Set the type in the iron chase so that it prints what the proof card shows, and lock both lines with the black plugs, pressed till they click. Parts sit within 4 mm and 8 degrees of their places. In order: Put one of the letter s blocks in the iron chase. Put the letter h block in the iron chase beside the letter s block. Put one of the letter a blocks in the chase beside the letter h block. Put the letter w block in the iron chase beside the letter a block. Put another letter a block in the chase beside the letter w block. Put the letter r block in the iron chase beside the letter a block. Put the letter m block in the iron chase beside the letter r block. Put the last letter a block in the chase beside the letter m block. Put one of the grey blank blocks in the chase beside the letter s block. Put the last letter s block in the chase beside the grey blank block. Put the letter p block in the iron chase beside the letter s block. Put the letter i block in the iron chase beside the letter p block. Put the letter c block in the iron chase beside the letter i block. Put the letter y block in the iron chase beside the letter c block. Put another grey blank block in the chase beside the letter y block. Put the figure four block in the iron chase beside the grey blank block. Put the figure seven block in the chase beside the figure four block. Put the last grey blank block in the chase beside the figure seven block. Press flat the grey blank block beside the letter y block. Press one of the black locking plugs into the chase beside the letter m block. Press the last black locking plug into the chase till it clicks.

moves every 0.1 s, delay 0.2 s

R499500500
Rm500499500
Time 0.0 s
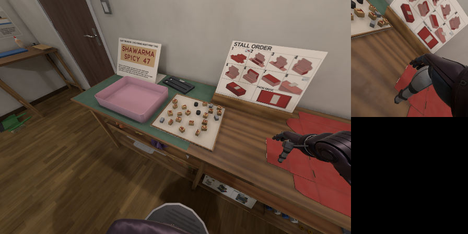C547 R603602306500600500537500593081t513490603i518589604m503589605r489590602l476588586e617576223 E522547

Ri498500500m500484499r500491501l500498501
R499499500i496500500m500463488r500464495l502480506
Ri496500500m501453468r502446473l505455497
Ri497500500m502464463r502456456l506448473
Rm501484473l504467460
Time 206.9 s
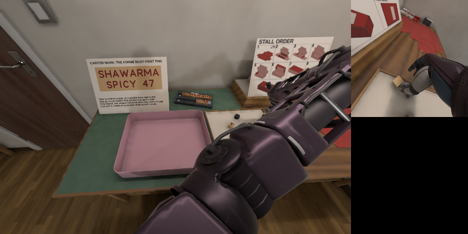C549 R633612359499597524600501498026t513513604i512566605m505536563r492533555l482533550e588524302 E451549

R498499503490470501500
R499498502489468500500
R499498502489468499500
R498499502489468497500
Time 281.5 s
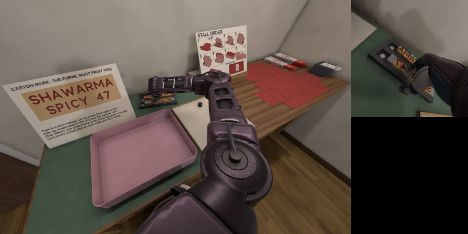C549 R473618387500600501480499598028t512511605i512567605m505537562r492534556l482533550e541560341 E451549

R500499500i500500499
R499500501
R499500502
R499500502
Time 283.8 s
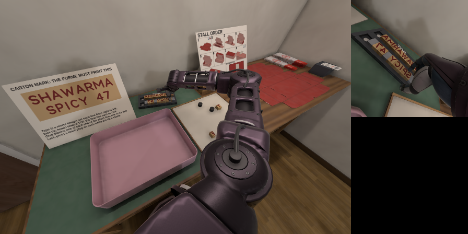C549 R500612388500600500466500594025t513513604i513566605m505537562r492534555l482533550e568553330 E451549

R566500499500491500500e535492470
R558499500500491500500e527496474
R547500500500493500500
R536501499500494499500
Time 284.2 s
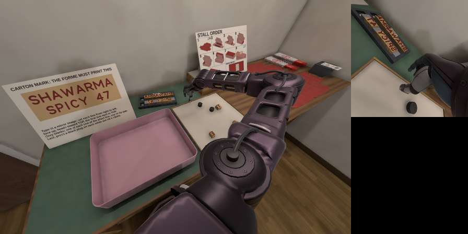C549 R527611388500600500454500589025t513513604i513566605m505537562r492534555l482533550e583549318 E451549

R524502499500496499500
R514501499
R506500500500499500500
R501500499
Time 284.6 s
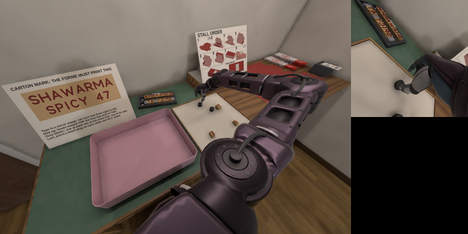C549 R541612388500600500447500585025t513513604i513566605m505537562r492534555l482533550e586549313 E451549

hold
hold
hold
hold
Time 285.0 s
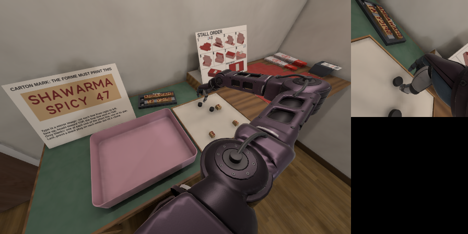C549 R542612388500600500447500585025t513513604i513566605m505537562r492534555l482533550e587549313 E451549

hold
R498500500
hold
hold
R498500499
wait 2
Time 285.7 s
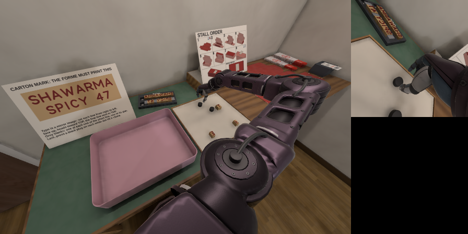C549 R542612388500600500447500585025t513513604i513566605m505537562r492534555l482533550e586549313 E451549

R499512499
R499524499
R499526499
R499518499
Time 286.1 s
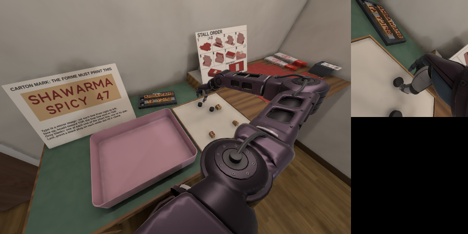C549 R541615388500600500447500585025t513513604i513566605m505537562r492534555l482533550e585549315 E451549

R499509498
hold
hold
hold
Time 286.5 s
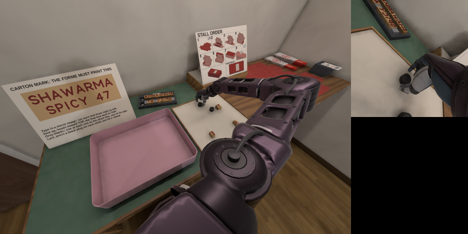C549 R541622388500600500447500585025t513513604i513566605m505537562r492534555l482533550e584550316 E451549

Rt500506500i500495500
hold
Ri500495500
Rt500505500i500495500
Rt500504500i500495500
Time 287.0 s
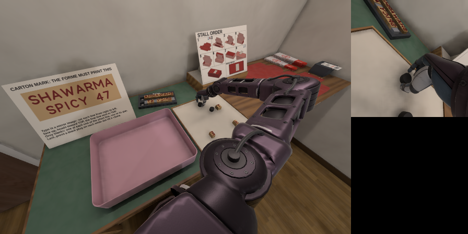C549 R542622387500600500447500585019t513517605i513562605m505536562r492534555l482533550e584550316 E451549

Rt500504500i500495500
Rt500502500i500499500
Rt501506498i501493498m500500499
Rt501513496i502486496m500500497r500500498l500500498
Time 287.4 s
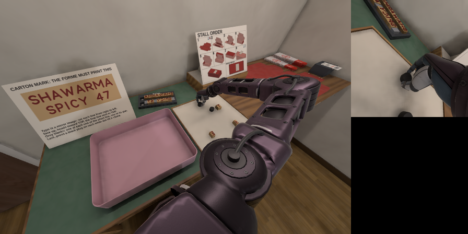C549 R542622388500600500447500585013t513521605i513558606m505536562r492534555l482533550e584550316 E451549

Rt501518494i502482494l501500498
R499497500t501517495m500500497r500500497
R499485500m500500497l501500498
R498472500r500500498
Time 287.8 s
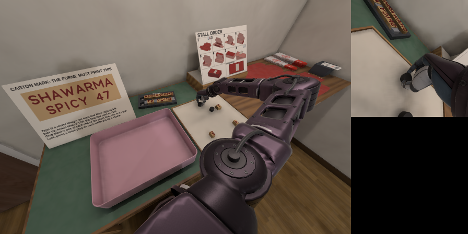C549 R542622387500600500447500585011t513523604i512556605m505537560r492534554l482533548e584550316 E451549

R496473499t502517495m500500497r500500498l500500498
R492482499
R482491501501500500500i503483495m500500497r500500498l500500498
R470495503502500500500
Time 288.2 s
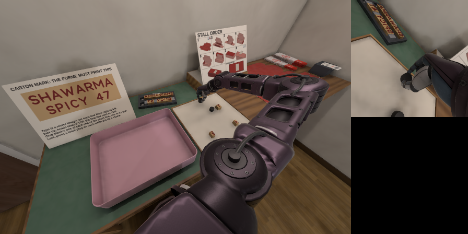C549 R541613388500600500447500585011t513523604i512556605m506537556r492534551l482533546e586549314 E451549

R456498505503500500500m500500498r499500498l500500498
R444499507503499500500
R435499510504499501500
R429498511505499501500m500501499r500501499l500501499
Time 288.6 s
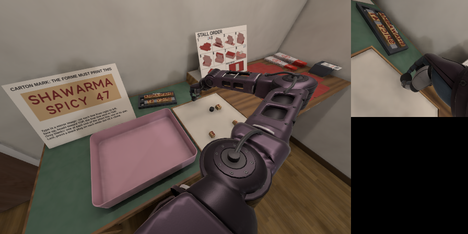C549 R528611389500600503447497585011t513523604i513556605m506537554r492534549l482533544e583549318 E451549

R428498509506500501500
R429498507506500501500
R430499507505499501500e453507526
R430499508505499501500r500501499l500501500
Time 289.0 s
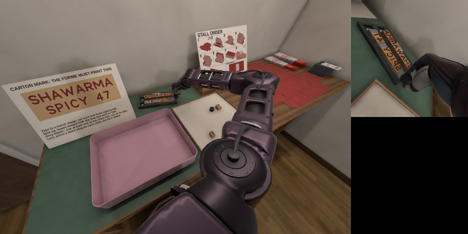C549 R501611393499600509446492584011t513523604i513556605m506538553r492535548l482534543e569553329 E451549

R430498509505499501500
R431500507505500501500
R435500508505500501500
R443501508505500501500
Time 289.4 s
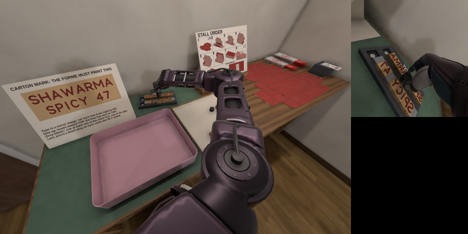C549 R473611397497599515445486583011t513523604i513556605m506538553r492535547l482535543e549556339 E451549

R454503506504499501500
R465506504503499501500
R478507502
R488505500502500500500
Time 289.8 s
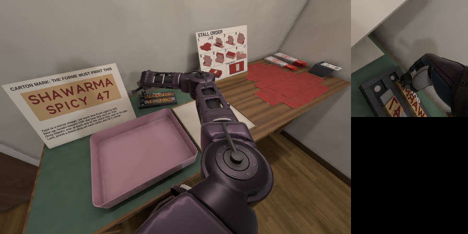C549 R452612400496598520445481581011t513523604i513556605m506538553r492535547l482535543e527560342 E451549

R495502499
hold
hold
hold
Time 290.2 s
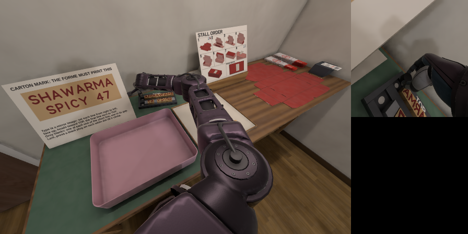C549 R447614401496598522445480581011t513523604i513556605m506538553r492535547l482535543e520562341 E451549

hold
hold
R502499498
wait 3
R500505498
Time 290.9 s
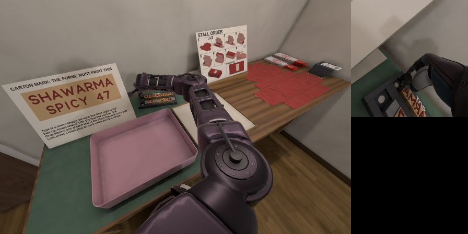C549 R447614401496598522445480581011t513523604i513556605m506538553r492535547l482535543e521562341 E451549

R501512496
R503512497
R505507499
R504504500e502499500
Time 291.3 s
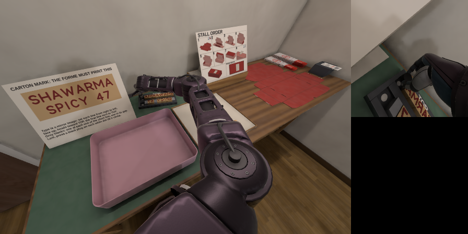C549 R448617400496598522445480581011t513523604i513556605m506538553r492535547l482535543e521563341 E451549

R501504499e499500500
R500503497
R500501495
R501500497497501499500
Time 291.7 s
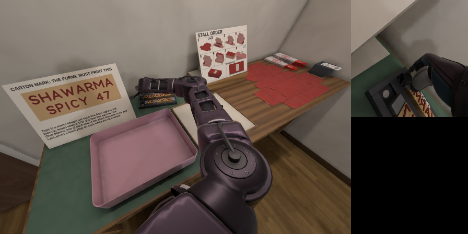C549 R449619400496598522445480581011t513523604i513556605m506538553r492535547l482535543e521564341 E451549

R500500500493501499500
R499501501490500498500
R499501502490500498500
R499502502491500498500
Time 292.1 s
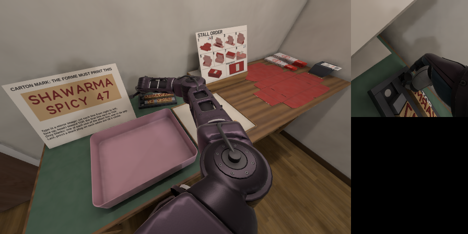C549 R449620400497599516445485582011t513523604i513556605m506538553r492535547l482535543e520564341 E451549

R499501501493500499500
R499500501494500499500
R500500501495500499500
R500500500496500499500
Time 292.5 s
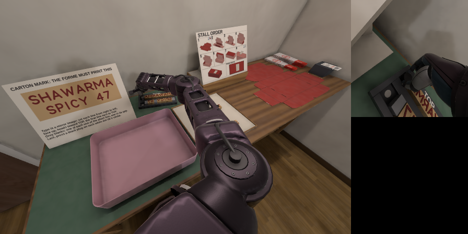C549 R448621400499600504445496583011t513523604i513556605m506538553r492535547l482535543e516564340 E451549

hold
R500499499500500500500
hold
hold
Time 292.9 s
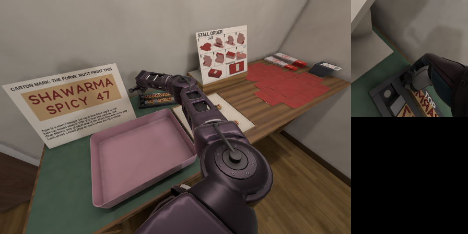C549 R448621401500600499445501584011t513523604i513556605m506538553r492535547l482535543e512564340 E451549

R500501498t503525490i504474489
R500502498t505533485i506467483r500501500
R500504498t505533484
R501505499t505534484i506466482
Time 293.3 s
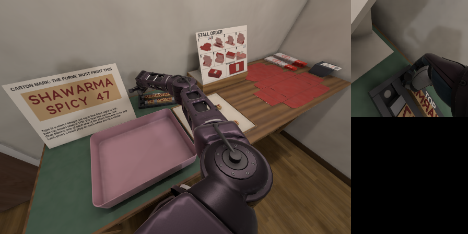C549 R448621401500600500445500583010t513524604i513556605m506538553r492536547l482535543e512564340 E451549

R501506499
R501507499
hold
hold
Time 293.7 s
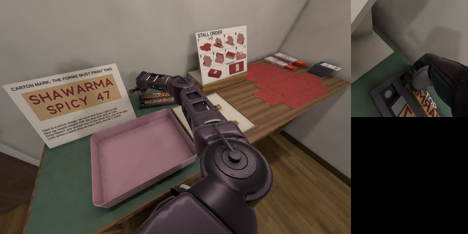C549 R448622401499600500445499583010t513524604i513556605m506538553r492536547l482535543e512564340 E451549

R501504499
R501500499
R501499499
R501498499
hold
